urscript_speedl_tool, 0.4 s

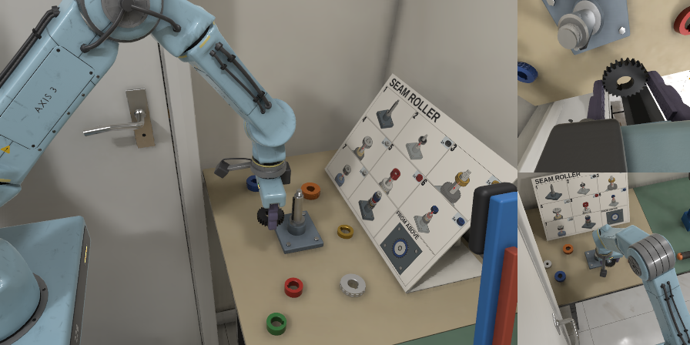R 18 566 653, 0 100 0, 15 0 -99, 55. Base. Camera 668, 0 60 80, 100 0 0

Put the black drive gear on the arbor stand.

speedl(in_tool([0.001, -0.004, -0.034, 0.01, 0.00, -0.32]), a=5)
rq_move(95)
set_base([0.000, 0.000, 0.000])
